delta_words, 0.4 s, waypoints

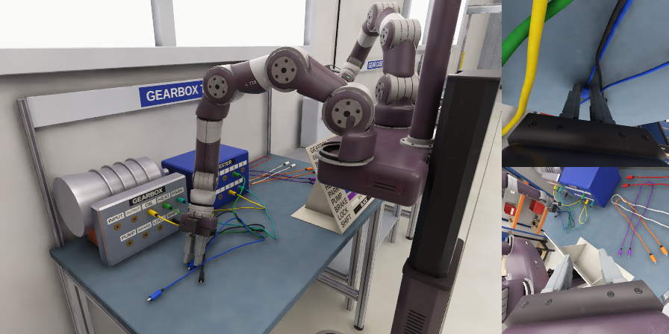R 323 218 1279, -54 68 -50, -14 51 85, 50. L -163 552 714, -15 90 -41, 94 0 -35, 22. Base. Camera 1431, 0 36 93, 100 0 0

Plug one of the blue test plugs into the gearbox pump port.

R right 0 tipaway 0 L right 0 tipaway 0 close 22 B500500500
